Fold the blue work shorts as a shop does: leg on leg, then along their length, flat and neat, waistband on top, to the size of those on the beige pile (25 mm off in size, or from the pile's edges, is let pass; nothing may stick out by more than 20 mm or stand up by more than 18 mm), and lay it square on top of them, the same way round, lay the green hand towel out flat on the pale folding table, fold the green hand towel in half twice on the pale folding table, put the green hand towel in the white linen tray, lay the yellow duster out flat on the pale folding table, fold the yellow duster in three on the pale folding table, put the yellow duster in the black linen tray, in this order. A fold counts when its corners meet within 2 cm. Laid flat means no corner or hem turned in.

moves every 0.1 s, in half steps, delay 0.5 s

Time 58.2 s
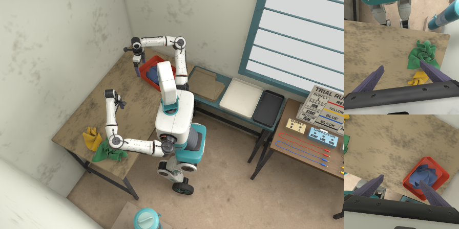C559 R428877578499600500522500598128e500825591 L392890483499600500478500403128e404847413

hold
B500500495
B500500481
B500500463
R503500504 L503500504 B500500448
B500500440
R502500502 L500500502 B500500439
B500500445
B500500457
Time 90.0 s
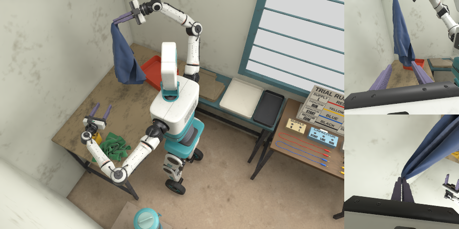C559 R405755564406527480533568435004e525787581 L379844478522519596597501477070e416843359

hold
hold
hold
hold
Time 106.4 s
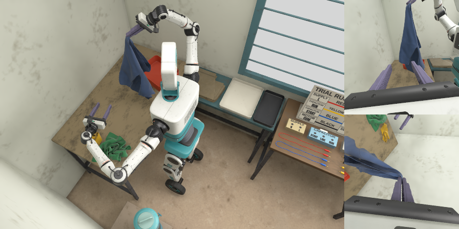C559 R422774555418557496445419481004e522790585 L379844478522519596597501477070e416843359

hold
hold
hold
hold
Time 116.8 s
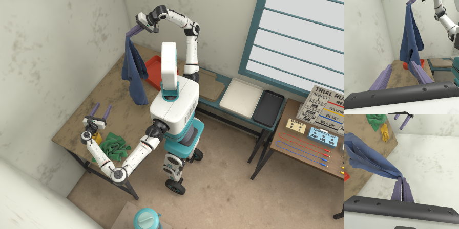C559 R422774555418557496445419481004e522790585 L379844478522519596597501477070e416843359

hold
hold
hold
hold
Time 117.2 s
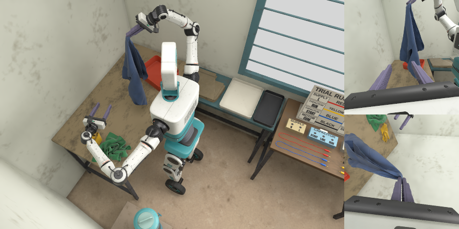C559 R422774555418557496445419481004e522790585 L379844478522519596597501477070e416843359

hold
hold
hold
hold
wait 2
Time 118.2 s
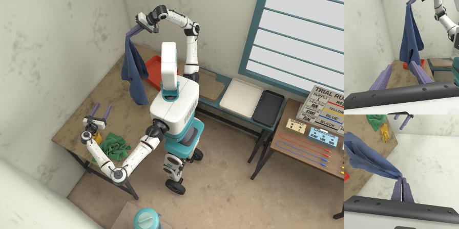C559 R422774555418557496445419481004e522790585 L379844478522519596597501477070e416843359

hold
hold
hold
hold
hold
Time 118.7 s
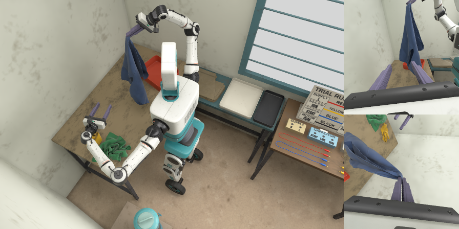C559 R422774555418557496445419481004e522790585 L379844478522519596597501477070e416843359

hold
hold
hold
hold
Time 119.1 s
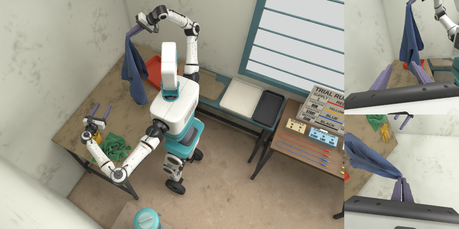C559 R422774555418557496445419481004e522790585 L379844478522519596597501477070e416843359

hold
hold
hold
hold
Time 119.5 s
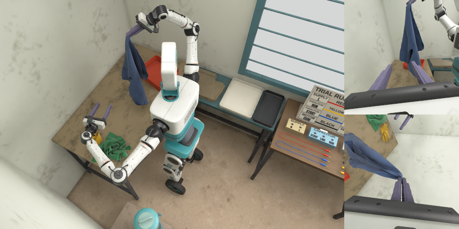C559 R422774555418557496445419481004e522790585 L379844478522519596597501477070e416843359

hold
hold
hold
hold
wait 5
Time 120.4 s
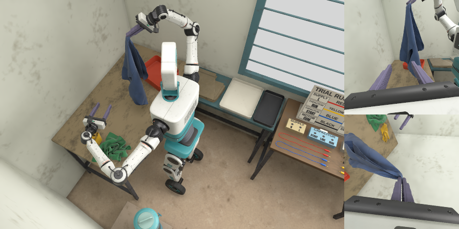C559 R422774555418557496445419481004e522790585 L379844478522519596597501477070e416843359

hold
hold
hold
hold
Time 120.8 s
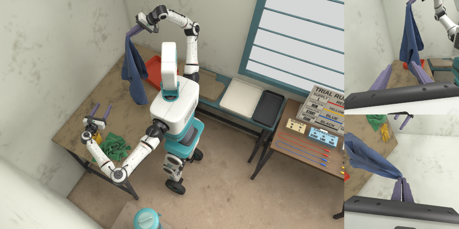C559 R422774555418557496445419481004e522790585 L379844478522519596597501477070e416843359

hold
hold
hold
hold
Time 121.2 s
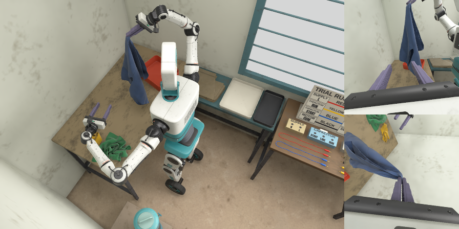C559 R422774555418557496445419481004e522790585 L379844478522519596597501477070e416843359

hold
hold
hold
hold
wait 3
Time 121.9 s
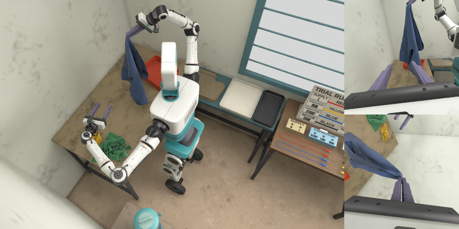C559 R422774555418557496445419481004e522790585 L379844478522519596597501477070e416843359

hold
hold
hold
hold
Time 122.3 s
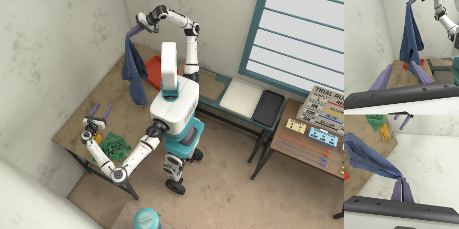C559 R422774555418557496445419481004e522790585 L379844478522519596597501477070e416843359

hold
hold
hold
hold
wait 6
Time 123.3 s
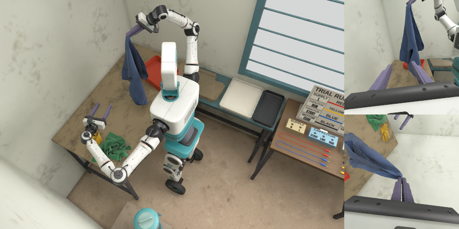C559 R422774555418557496445419481004e522790585 L379844478522519596597501477070e416843359

hold
hold
hold
hold
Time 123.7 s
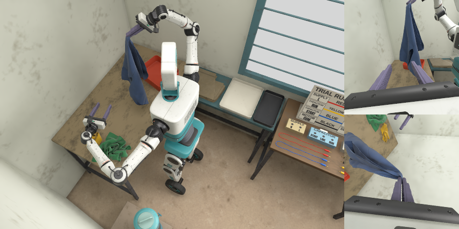C559 R422774555418557496445419481004e522790585 L379844478522519596597501477070e416843359

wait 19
L523502517501498496503
L548504535501498494500
L557506542499498494500
L555506540499496494497
L555508540501496494500
L555506540501496494500
L553506541501498494500
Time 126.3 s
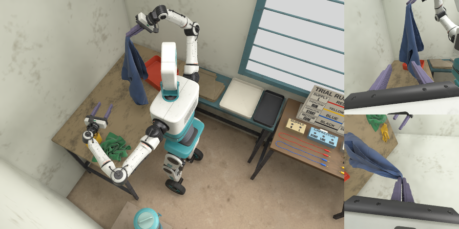C559 R422774555418557496445419481004e522790585 L384845482522518596598499478070e417843359

L553506541501498494500
L553508541501498494500
L553508541499496494500
L555508540499496492500
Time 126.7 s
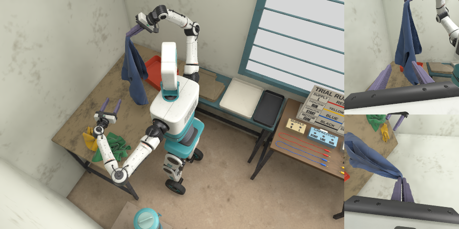C559 R422774555418557496445419481004e522790585 L396846491520517597598495481073e417843359

L555506540501496494497e471492523
L555506540501496494507
R500500500 L550504537499498494500
L530502522499500496500
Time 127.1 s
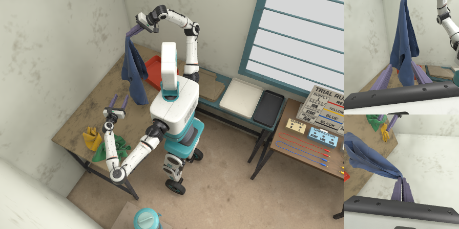C559 R422774555418557496445419481004e522790585 L408848500519516597598490483067e413844362

L509500507
hold
hold
hold
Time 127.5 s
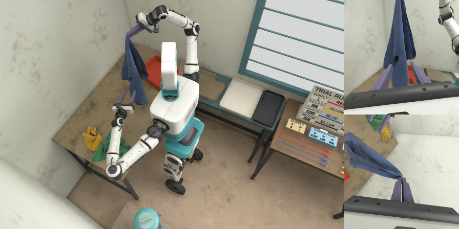C559 R422774555418557496445419481004e522790585 L419849508517515597598485485064e407841367

hold
L500500500
hold
hold
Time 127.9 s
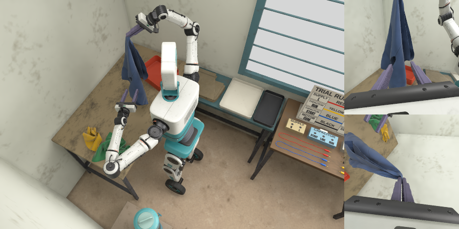C559 R422774555418557496445419481004e522790585 L421849509517515597598485485064e406840368

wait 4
R500498502
R496498503 B498500502
R495498505 L498500498 B496500503
R493498505 B494500505
R491498509502502500500 L497500496 B492500506
R488500514 L497498496 B490500507
R488498516500502502500 L497500496500498500500 B489500508
R489498518500504502500 L499500496 B488500509
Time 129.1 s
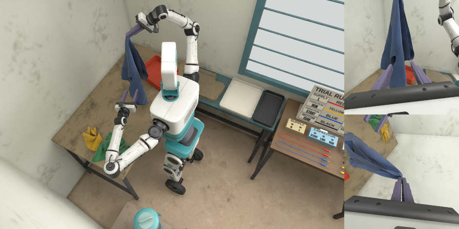C559 R421774555418557496445419481004e522790585 L421849509517515597598485486064e407840368

R487498520 L499500496 B487500510
R485498522500504500500 L497500496 B486500511
R485498524 B485500511
R485500524500504502500 B484500511
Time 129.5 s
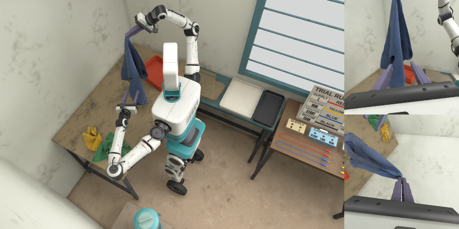C559 R420774555418557495444419480004e521790583 L423849505515515598598485488064e413840363

R486498526500504502500 L500500500 B484499512
R486498528500506502500 B484499513
R486498528 L498500498 B484500512
R486498526500504500500 B484500512
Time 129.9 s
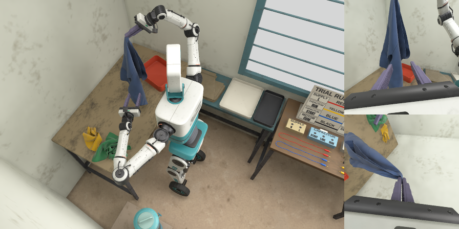C559 R420774554418557495444419480004e522790581 L426849499511515598598485491064e423841357

R487498524500506500500e488504498 B485500511
R488500526 B486500511
R490500526500504502500 L502500502 B487500510
R491498524500504502500 L502498502 B488500510
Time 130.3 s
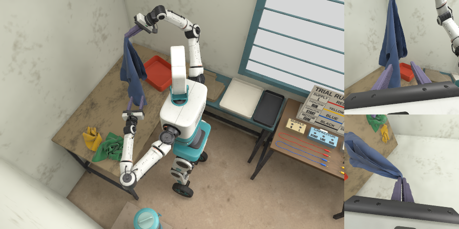C559 R419774554418557495445419480004e523790578 L431849493507515599599485495064e434841351

R493498521500504500500 L502498502 B489500508
R495498521500504500500 L503500504 B490500507
R497500519500504500500 B492500506
R498498516 L503500504 B493500505
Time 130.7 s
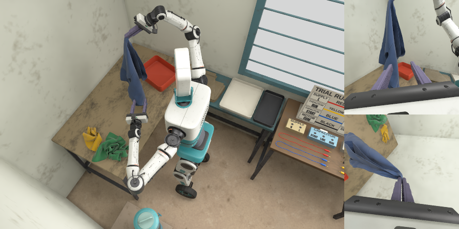C559 R420774553418557495445419480004e522791576 L436849488504515599599485498064e441841347

R500498512500502502500 L503500504 B495500504
R501500508 L503500504500502500500
R503498506500502500500 L503500504
R503498506 L501502504
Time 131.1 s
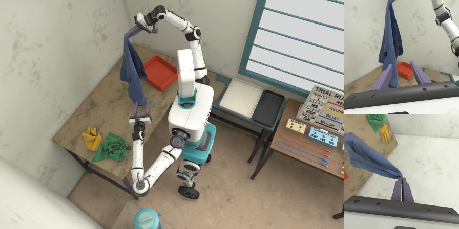C559 R420774554418557495445419480004e523791574 L440849484502515599599485501064e449841343

R505498503500502500500 L502500502
hold
hold
hold
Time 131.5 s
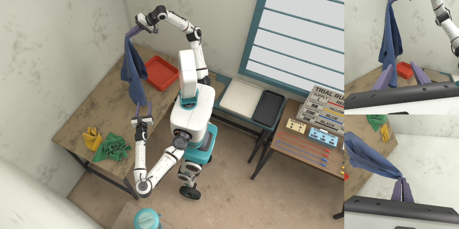C559 R421774555418557496445419480004e524791574 L442849483501515599599485501064e450840342

hold
hold
hold
hold
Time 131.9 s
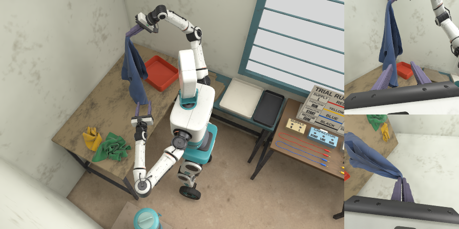C559 R421774555418557497444419481004e525791574 L442849484502515599599485501064e450840343

hold
hold
hold
hold
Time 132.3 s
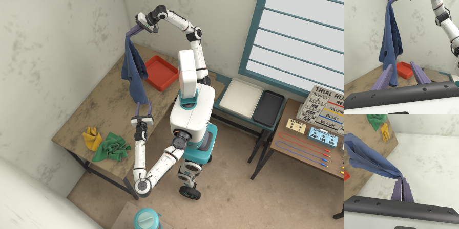C559 R421774555418557497444419481004e525791574 L442849484502515599599485501064e450840343

hold
hold
hold
hold
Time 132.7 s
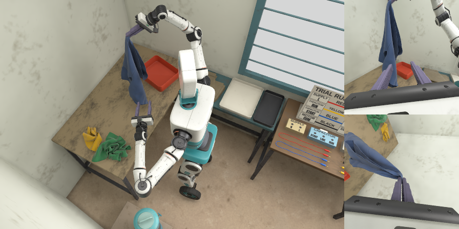C559 R421774555418557497444419481004e525791574 L442849484501515599599485501064e450840343

hold
hold
hold
hold
hold
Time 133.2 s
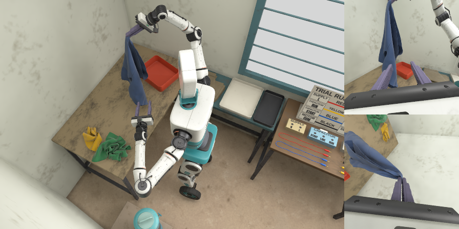C559 R421774555418557496444419481004e525791574 L442849484501515599599485501064e450840343

hold
hold
hold
hold
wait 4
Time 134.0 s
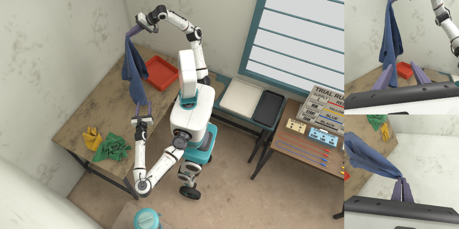C559 R421774555418557496444419481004e525791574 L442849484501515599599485501064e450840343

hold
hold
hold
hold
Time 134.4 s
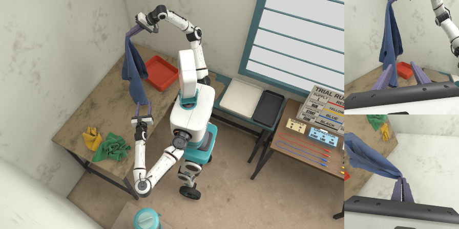C559 R421774555418557496444419481004e525791574 L442849484501515599599485501064e450840343

hold
hold
hold
hold
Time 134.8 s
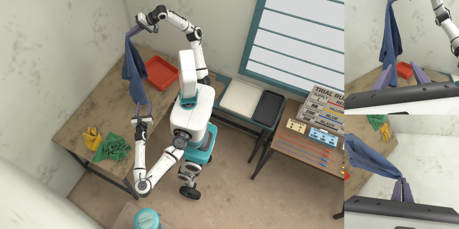C559 R421774555418557497444419481004e525791574 L442849484501515599599485501064e450840343

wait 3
L498500512498498500503
Re500500502 L500502524e475472522
Re498500500 L500502528496500501500e470492527
L498504527496498499500
L496500527496496501495
L498500541496496501500
L497500561494494501494
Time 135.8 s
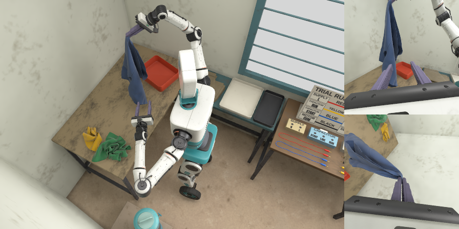C559 R421774555418557497444419481004e525791574 L442849486501515599599485501064e447836345

L495500572492492499504
L495498574494492499490e441510592
L495498574494494501500
L495500574492494501500
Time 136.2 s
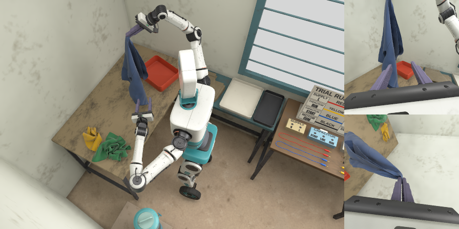C559 R421774555418557497444419481004e524791574 L442850492500519598599486503067e439840353

L495500574492492501500
L497500573492492501500
L497502573492494501500e481482590
L496502571492494501500
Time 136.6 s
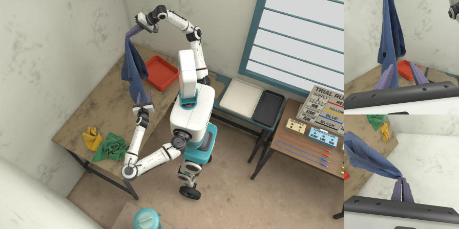C559 R421774555418557497444419481004e524791574 L441850508495524597599485508057e426843372

L497504549494496501500
L499502520
hold
L499498496500500500500
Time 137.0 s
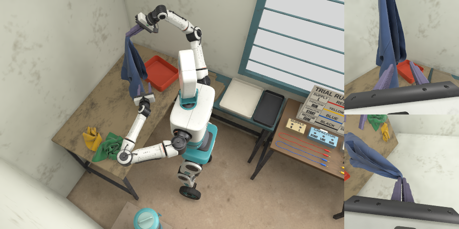C559 R421774555418557497444419481004e525791574 L440850524490530595598487514057e420841393

L502500498
hold
hold
L500500500
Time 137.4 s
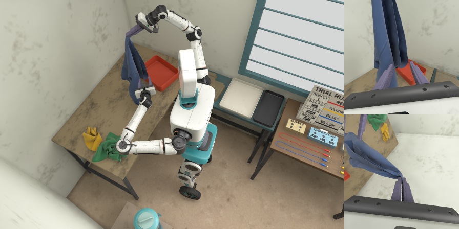C559 R421774556418557496444419481004e525791575 L440850533488533594598488517057e420839401

hold
hold
L501504508
L505508519
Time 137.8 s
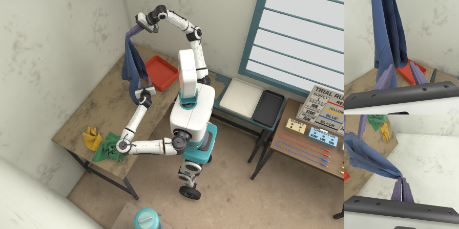C559 R421774555418557496444419481004e525791575 L440850533488533594598488517057e420839401

L506510527
L504510530
L501512534
L500516538e501506536
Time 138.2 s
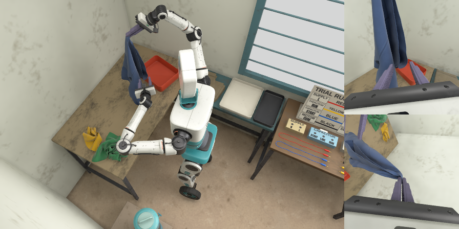C559 R421774555418557497444419481004e525791575 L440850533488533594598488517057e419840402

L495516537
L494512529
L496506517
hold
